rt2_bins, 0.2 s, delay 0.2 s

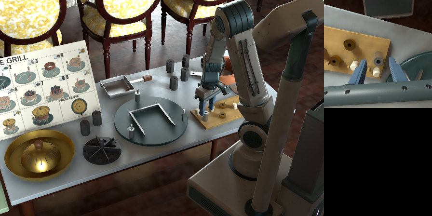R 368 -113 67, 0 0 -100, 0 100 0, 46. Base. Camera -508 1067 1259, 53 -56 -63, -71 -71 3

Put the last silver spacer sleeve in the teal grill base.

0 128 128 121 128 128 128 147 128 128 128
